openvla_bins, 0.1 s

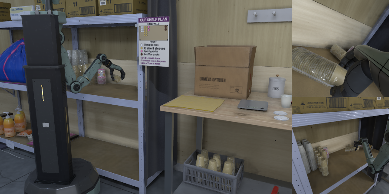R -260 -174 2370, 6 88 48, 91 -24 33, 56, tips 20 17 149, 27 94 150, 5 91 150, -16 87 145. Base. Camera 1326, -1 -97 -23

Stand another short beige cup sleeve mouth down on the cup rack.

118 122 132 126 119 120 91 128 128 128 128 128 128 128 128 128 128 128 128 128 128 128
